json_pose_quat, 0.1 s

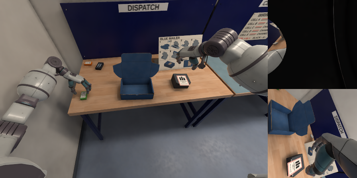R 684 -298 282, 32 -34 -88, 73 68 0, 72, tips 21 12 154, 30 104 155, 6 104 154. L 604 431 57, -24 -5 -97, -20 98 0, 72, tips 21 -12 153, 30 -104 155, 6 -104 154. Base. Camera 104 4 695, 65 3 -76, 5 -100 0
{"right": {"position": [0.684, -0.298, 0.282], "rotation": [0.223, 0.385, 0.890, -0.096], "gripper": 0.072, "thumb": [0.021, 0.012, 0.154], "index": [0.030, 0.104, 0.155], "middle": [0.006, 0.104, 0.154]}, "left": {"position": [0.604, 0.431, 0.057], "rotation": [0.122, 0.098, -0.988, 0.011], "gripper": 0.072, "thumb": [0.021, -0.012, 0.153], "index": [0.030, -0.104, 0.155], "middle": [0.006, -0.104, 0.154]}, "base": [0.000, 0.000, 0.000]}

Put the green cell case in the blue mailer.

{"right": {"position": [0.684, -0.298, 0.283]}, "left": {"position": [0.604, 0.430, 0.053], "thumb": [0.022, -0.012, 0.153], "middle": [0.006, -0.105, 0.154]}}
